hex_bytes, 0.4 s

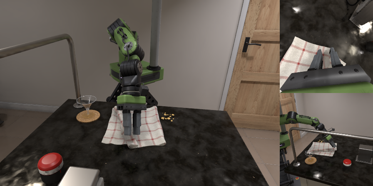R -21 390 519, 3 83 -56, -78 -33 -53, 28. Camera 1340, 1 42 91, 100 -1 0

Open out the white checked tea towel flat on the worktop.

76E7BC5368C37836B4A93
